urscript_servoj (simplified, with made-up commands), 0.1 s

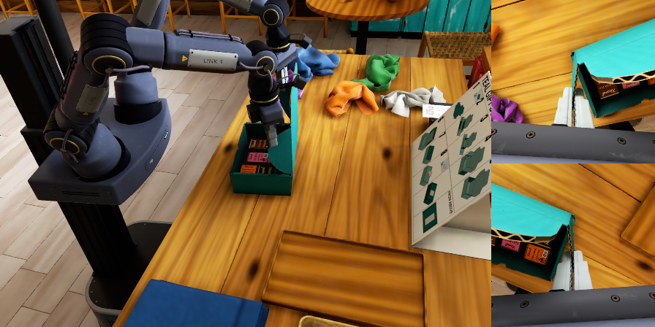R joints -1 39 18 79 -33 67 4, 554 -135 202, 8 3 -100, 43 -90 1, 2. L joints -27 40 -25 79 -3 61 -17, 556 144 202, 8 -3 -100, -44 -90 -1, 2. Torso joints 525. Base. Camera 679 -961 808, -18 76 -63, 98 17 -9
right: servoj([-0.0261, 0.6888, 0.3144, 1.3870, -0.5797, 1.1636, 0.0657])
right: rq_move(249)
left: servoj([-0.4745, 0.7033, -0.4342, 1.3807, -0.0608, 1.0701, -0.3049])
left: rq_move(249)
set_torso([0.525])
set_base([0.000, 0.000, 0.0000])

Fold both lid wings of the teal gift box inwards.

right: servoj([-0.0687, 0.6816, 0.2752, 1.4119, -0.5681, 1.1400, 0.2411])
right: rq_move(245)
left: servoj([-0.5245, 0.7045, -0.4763, 1.4079, -0.0419, 1.0442, -0.1350])
left: rq_move(245)
set_base([0.000, 0.000, -0.0001])
